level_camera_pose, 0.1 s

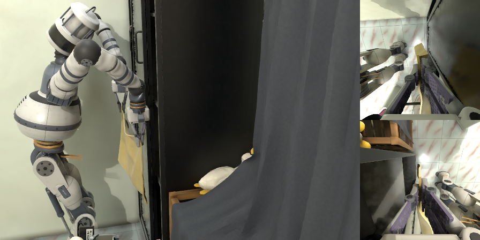R -173 564 1474, 0 100 4, -97 1 -25, 3. L -302 537 1866, 0 100 -1, 98 0 20, 3. Camera 1406, 0 31 95, 100 1 0
R457641619500600504403501475003 L425634716500600499598500520003

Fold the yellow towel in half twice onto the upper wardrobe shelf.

R457641618500600504403501475000 L425634716500600499598500520000
